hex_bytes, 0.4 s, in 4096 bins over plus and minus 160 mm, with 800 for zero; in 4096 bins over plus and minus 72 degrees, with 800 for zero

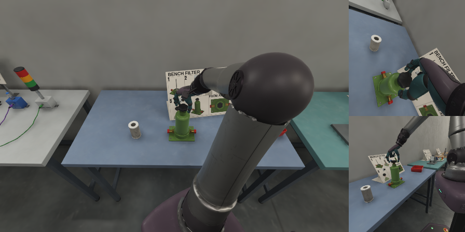R 43 519 547, 1 100 -1, -68 1 73, 61, tips 15 9 125, 24 85 126, 6 85 125, -10 40 66, -22 39 59. Base. Camera 742, 0 73 68, 100 0 0

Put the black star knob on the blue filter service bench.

8077F8802801808AC85DC800800800800800800800800800800800800800800800800800800
